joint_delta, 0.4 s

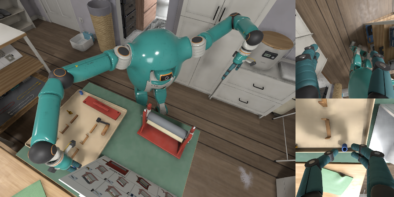R joints 98 89 -85 64 106 -84 -56, 519 -561 65, -1 0 -100, 61 79 0, 32, tips 0 -25 145, 12 24 147, -12 24 147. L joints 113 137 -73 136 -62 98 -38, 240 420 182, 0 0 -100, 42 -91 0, 126, tips 0 75 145, 12 -74 147, -12 -74 147. Torso joints 427. Base. Camera 725 -290 782, -55 19 -81, 27 96 5

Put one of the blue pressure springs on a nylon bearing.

R487498500502502513500501t500500500i500500500m500500500 B500500500
